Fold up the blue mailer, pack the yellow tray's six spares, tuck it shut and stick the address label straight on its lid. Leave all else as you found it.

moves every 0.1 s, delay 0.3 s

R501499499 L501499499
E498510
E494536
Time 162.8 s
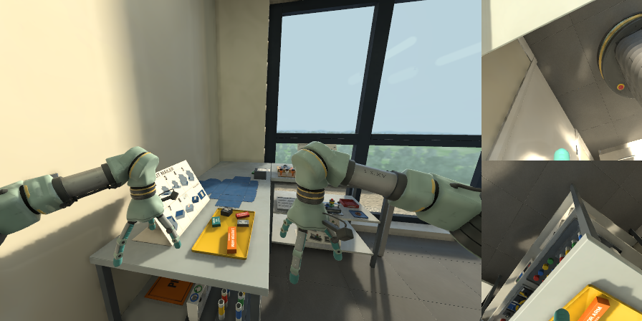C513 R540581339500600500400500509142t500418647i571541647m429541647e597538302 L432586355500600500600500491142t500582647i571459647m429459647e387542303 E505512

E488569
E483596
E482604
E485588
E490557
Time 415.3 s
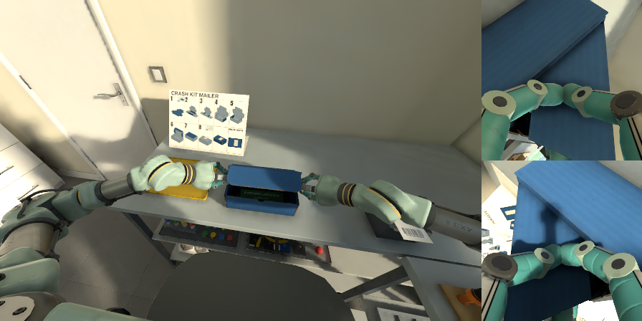C542 R550612342450556566448541425002t500494645i505502645m487508648e635575261 L487612351569557546475460588006t500509644i508497643m486491647e382590299 E509542

R497500498500498501500 L498499489500504499500t500510500i503498500m497498500
L497498486
L496498486500503500500t500495499i493503497m507504498
L496498486500503500500t500482495i482510491m518510492
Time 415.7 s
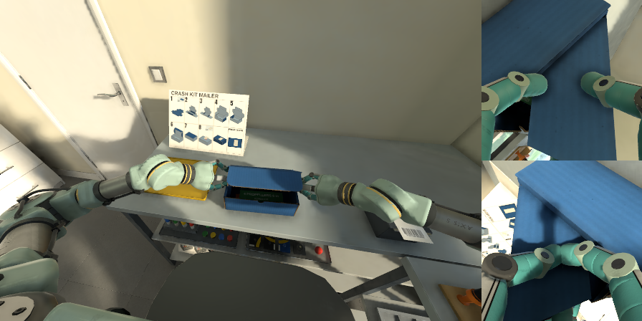C542 R549612341449556565449540424002t500494645i506502645m488508648e635574261 L488612350571556542478460589037t500530647i521488647m477487647e381589299 E509542

L495499486500503500500t500480494i480511490m520511490
L494499486500504500500t500499501i510495503m494496502
L493497486500505500500t500504502i520489507m489493503
L491496486500507499500t500505501m489492502
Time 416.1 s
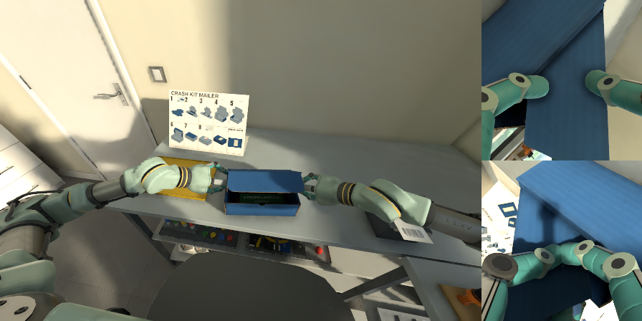C542 R549612341448556564449540424001t500494645i506501645m489508647e635574261 L486611346572556540481460590030t500530646i515491644m480489645e379588296 E509542

L489495489500506499500t500503500
Rm530481474 L490495489500505499500t500504500i506496500m497498500
L489494490500505500500t500503500e489486491
L484493493500505500500t500505500i505497500m499500499e488480490
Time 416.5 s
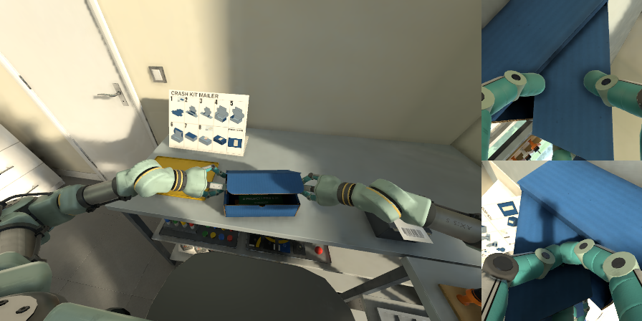C542 R548612341448556564449540424001t500495645i507501645m490508647e635574261 L484611342573556538484460590045t500531647i524486646m472484647e376586294 E509542

L478491497500506500500i504498500
L473490501500506500500t500505500i505497500m502500498
L473490502500506500500t500504500m500499499
L474490502500506500500t500505500i505497500m497498500
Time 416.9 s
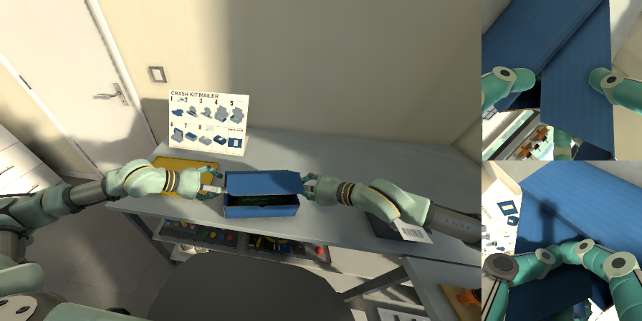C542 R548612341447556564450540424001t500495645i507501645m490508647e635575261 L480609338576556534489460591059t500536647i530482647m463480648e372582290 E509542

L475488503499506501500
L477479507494506508500t500505500i505497500m495497500
L484468510488506516500i503498500m497498500
L504459511483506521500t500506500i505497500m495497500
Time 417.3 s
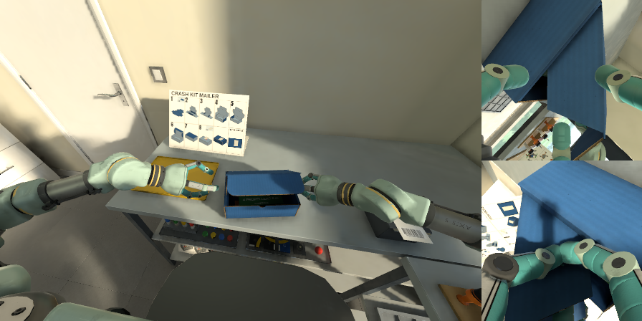C542 R549612341448556564449540424001t500495645i507501645m490508647e635575261 L471607339578556528495460592066t500541647i535480647m465479646e367574284 E509542

L527458508482505523500t500504500i503498500
L544459507483504524500t500506500i505497500m494497500
L551462505484504525500t500503500m496498500
L554467503484504525500t500506500i506497500m495497500
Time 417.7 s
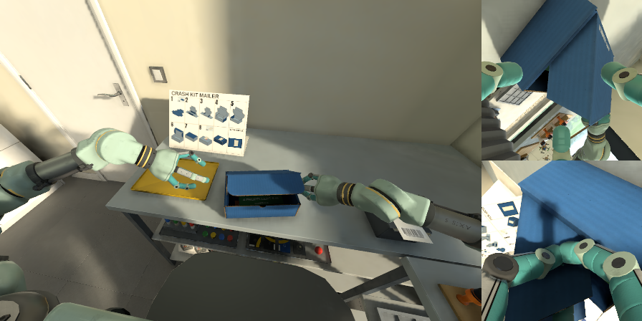C542 R549612342448556564449540424001t500495645i507501645m490508647e635575261 L465598342571569516507471595076t500547647i540477647m460477646e369569290 E509542

L556474500484504525500t500504500i504498500
L558484498484503525500t500504500i504498500m496498500
L560492496485503525500
L561498495486503525500
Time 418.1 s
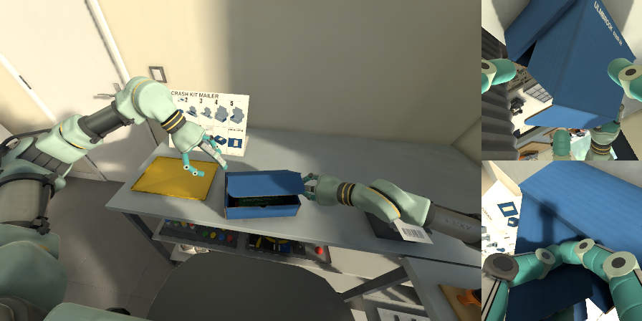C542 R548612341448556564449540424000t500495645i507501645m490508647e635575261 L480586343549587497517494598088t500552647i545474647m455474647e392559317 E509542

L561500495487504524500
L559503495488503523500
L555506495490503520500
L546511496493502514500
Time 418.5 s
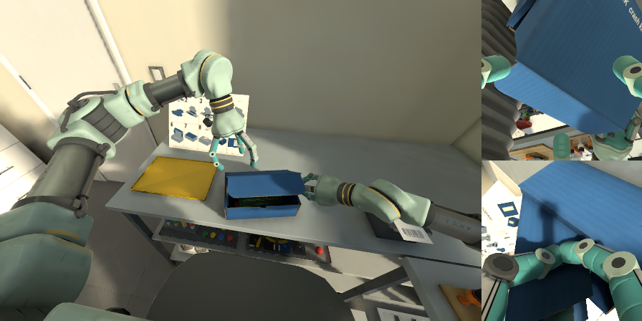C542 R548612341448556564449540424000t500495645i507501645m490508647e635575260 L499582342521595478519518596096t500556647i549472647m451472647e424544331 E509542

L535514497
L523515499499500502500
L514512499
L508507499
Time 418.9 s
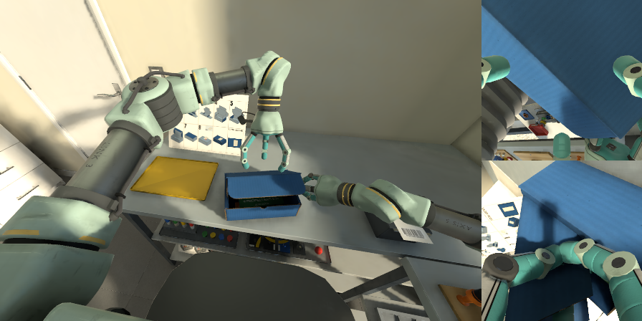C542 R548612341448556564449540424000t500495645i507501645m491508647e634575260 L518584341495593465516536592096t500556647i549472647m451472647e457536332 E509542

hold
hold
Rt500518489i477490483m523484481
Rt500516491i479491486m521486484
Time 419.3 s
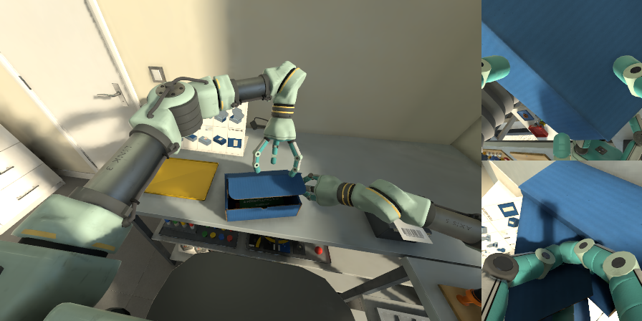C542 R548612341448556564449540424000t500495645i507501645m491508647e634575260 L525589341493593463515537592096t500556647i549472647m451472647e466538331 E509542

hold
Rt500519488i476490482m524484480
Rt500521486i473488479m527482477 L498499499
Rt500523484i471487476m529481474 L497499499
hold
Rt500521486i473488479m527482477
Rt500522485i472488478m528482476
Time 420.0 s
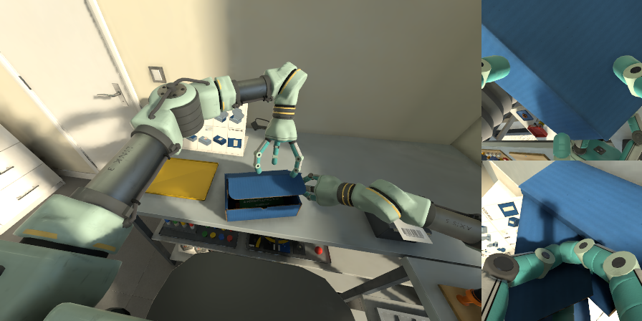C542 R548612341448556564449540424001t500494645i507501645m491508647e634575260 L526589341494593464515537592096t500556647i549472647m451472647e466538331 E509542

Rt500523484i471487476m529481474
hold
L499499498501498500500t500502500i502499500m498499500
L499499495501496500500
L499500491502492500500t500504500i504498500m496498500
Rt500521487i473488480m527482478 L499500487503488499500m497498500
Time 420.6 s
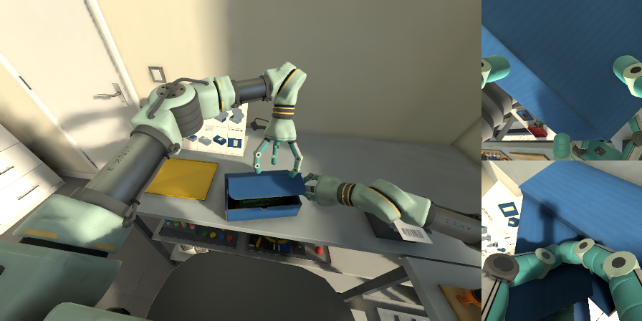C542 R548612341448556564449540424000t500495645i507501645m491508647e634575260 L525589341494593464515537592097t500556647i549472647m451472647e465538331 E509542

Rt500522485i472487478m528482476 L500501484504485499500t500505500i504498500m496497500
Rt500523484i471487476m529481474 L500501483504484499500i503498500m497498500
L500504485503487500500t500499500i499501500m501501500
L500507490
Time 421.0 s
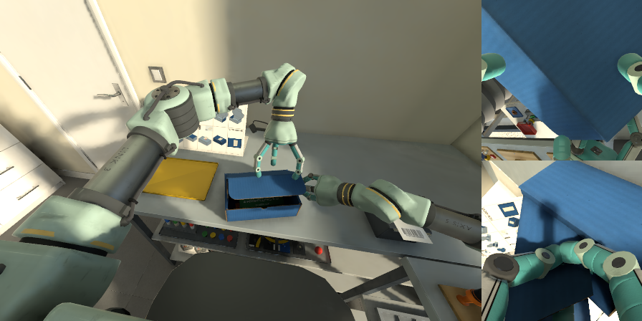C542 R548612341448556564449540424001t500495645i507501645m491508647e634575260 L525590338498594466506534594105t500560647i552470647m448470647e462540331 E509542

Rt500512493i484493490m516489489 L499511494501497500500t500494500i496502500m504502500
R499500498500499501500t500499500i499500500m500500501 L499511496502499500500t500499500i499500500m501501500
R499499497500498501500t500498500i501501500m499501500 L499509497503500500500t500492500i490505500m510506500
R499499496t500498500i502501500m498501500 L499504497t500499500i498501500m502501500
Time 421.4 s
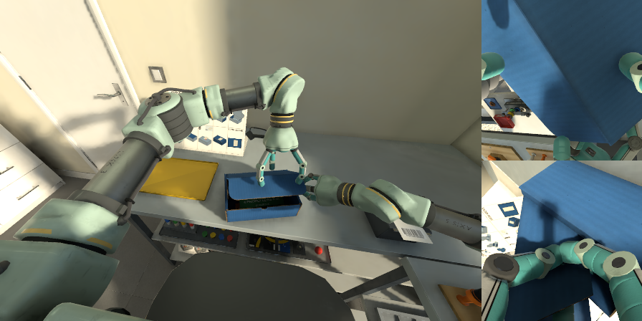C542 R548612341448556564449540424000t500495645i507501645m491508647e634575260 L526592334502595469493531595105t500561647i552470647m447470647e458544333 E509542

R498497496500498500500t500501499i500500499m500500499 Lt500495500i491505500m509505500
R498496496500498500500t500500499i500501499m499501499 Lt500502500i502500500m498499500
R499496495500498500500t500489500i508507500m490504499
R500496491500498500500t500484501i514512501m484507499 Li504499500m496499500
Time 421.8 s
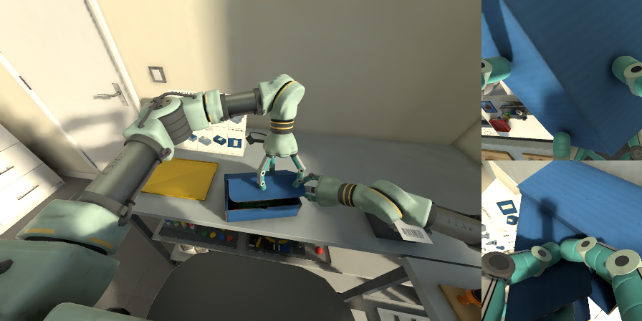C542 R548612340446556563450540423006t500491646i510501646m489509648e635574260 L526595333502596472492529596094t500556647i548472647m453473647e457546333 E509542

R501497488500498500500t500486501i512510501m483507499 Lm497499500
R502497485500497499500i506505501m486505499 Lm497501500
R502497485
R502497485500498500500m493502500 Lm498505500
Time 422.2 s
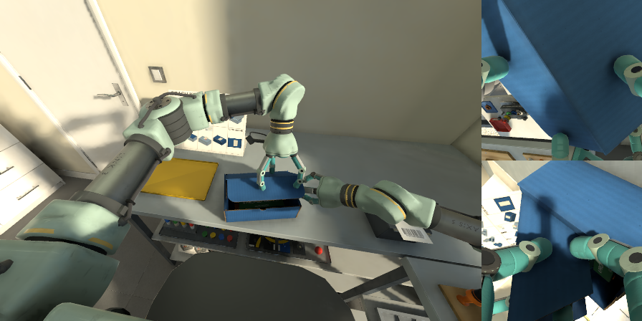C542 R549612339445556562452539422028t500479646i519509646m480513646e635574259 L526594333502596471492529595098t500557647i550471647m452469647e457546333 E509542

R503497485500497500500t500496500i502502500m492503500e505491490 Li498503500
R505496486500497500500m493502501 Li498504500m499507501
R507494487500496500500t500496500i503502500m493502501 Li497505500
R507494488500496500500 Lm499508500
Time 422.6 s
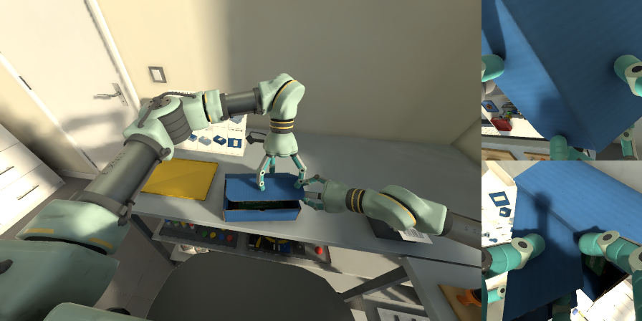C542 R550612334443556561454540421039t500475647i522512646m472516645e637572255 L526594333502596471493529595102t500557647i552469646m450467646e457546333 E509542

R508493489500496500500i502501500m496501500 Li497505500m500509500
R508495489499496500500m500500501 Lm501507500
R511494491499496500500m503499501 Li499500500
R517493494500495500500m507497500 Li500498501
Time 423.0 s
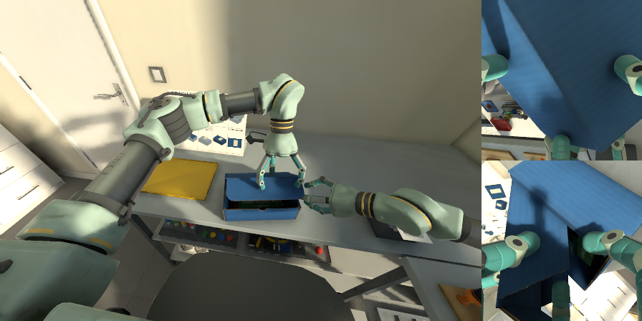C542 R552610330441555558458540419049t500470647i525515646m467518646e639569250 L526594333503596471493529595099t500557647i550472646m449471646e457546334 E509542

R522491497500495500500m507497500 Lm502504501
R525490499500494500500 Li500499500
R525490500500494500500 Lm503503501
R525490500500494500500 Lm503502500
